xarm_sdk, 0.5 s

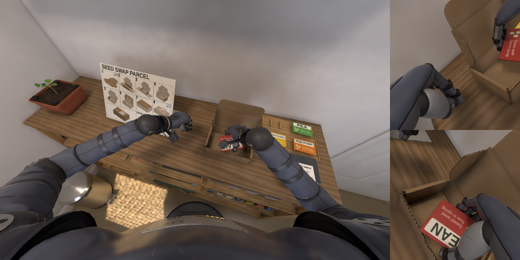R 425 -164 913, -3 -4 -100, 98 20 -3, 56, tips 16 9 125, 21 87 125, 4 74 125, -13 76 122, -27 84 109. L 481 29 937, 8 -29 -95, -76 60 -25, 0, tips 12 -50 121, 21 -47 124, 5 -53 125, -13 -50 121, -28 -53 109. Base. Head 0 56. Camera 121 0 1469, 56 0 -83, 0 -100 0
right.set_servo_cartesian([425.3, -164.0, 913.4, -178.1, 2.0, 101.3])
right.set_gripper_position(500)
right.move_thumb(15.8, 9.2, 124.9)
right.move_index(20.9, 86.9, 125.4)
right.move_middle(4.2, 74.4, 124.9)
right.move_ring(-12.5, 76.2, 121.7)
right.move_little(-26.9, 83.5, 108.9)
left.set_servo_cartesian([480.8, 29.0, 937.5, -165.2, -9.9, -131.1])
left.set_gripper_position(0)
left.move_thumb(12.5, -49.7, 120.8)
left.move_index(20.8, -46.8, 124.2)
left.move_middle(5.2, -52.7, 125.5)
left.move_ring(-12.7, -50.4, 121.4)
left.move_little(-27.7, -53.1, 109.3)
base.move(0.0, 0.0, 0.0)
head.move(0.0, 55.9)

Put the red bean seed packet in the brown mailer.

right.set_servo_cartesian([446.1, -167.5, 904.9, -179.1, 2.4, 85.0])
right.set_gripper_position(366)
right.move_thumb(16.8, 22.2, 123.9)
right.move_index(20.8, 81.6, 125.8)
right.move_middle(4.3, 71.0, 124.2)
right.move_ring(-12.5, 75.9, 121.6)
right.move_little(-27.9, 82.5, 108.9)
left.set_servo_cartesian([480.9, 29.3, 937.4, -165.2, -9.9, -131.1])
left.move_thumb(20.8, -79.1, 101.5)
left.move_index(18.9, -28.5, 113.6)
left.move_middle(5.3, -41.2, 118.8)
left.move_ring(-12.7, -50.5, 121.5)
left.move_little(-27.5, -53.8, 109.3)
